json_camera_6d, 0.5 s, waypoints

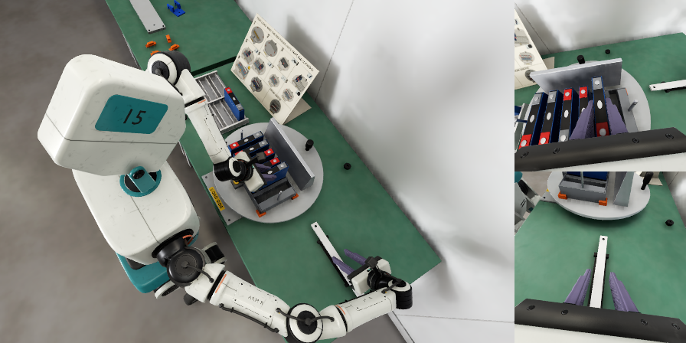R 305 308 1011, -33 -11 94, 87 -43 26, 44. L 46 8 1019, 51 6 86, 49 80 -34, 27. Base. Camera 1096, 6 -43 -90
{"right": {"position": [0.305, 0.308, 1.011], "rotation": [-0.369, -0.898, -0.240, 0.868, -0.425, 0.258], "gripper": 0.044}, "left": {"position": [0.046, 0.008, 1.019], "rotation": [0.707, -0.597, -0.379, 0.492, 0.801, -0.342], "gripper": 0.027}, "base": [0.000, 0.000, 0.000]}

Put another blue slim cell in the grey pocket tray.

{"right": {"position": [0.305, 0.308, 1.010], "rotation": [-0.369, -0.898, -0.240, 0.868, -0.425, 0.257], "gripper": 0.044}, "left": {"position": [0.043, 0.021, 1.045], "rotation": [0.706, -0.596, -0.381, 0.491, 0.801, -0.343], "gripper": 0.000}, "base": [0.000, 0.000, 0.000]}
